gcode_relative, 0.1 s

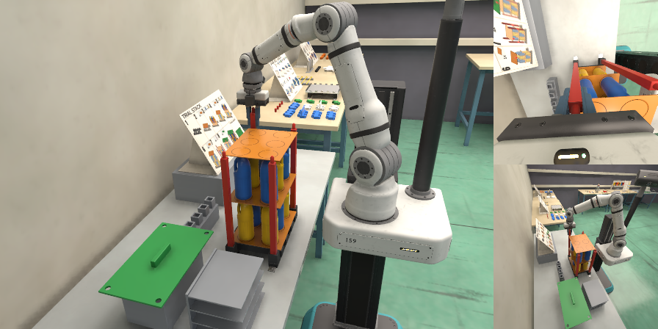R -188 -444 403, 0 -1 -100, 0 100 -1, 19. Base. Camera 1071 -20 868, -85 -31 -43, -32 95 -5

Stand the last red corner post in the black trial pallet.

G91 G1 X-0.1 Y0.3 Z-2.4 A0.0 B0.0 C0.0 S0.0
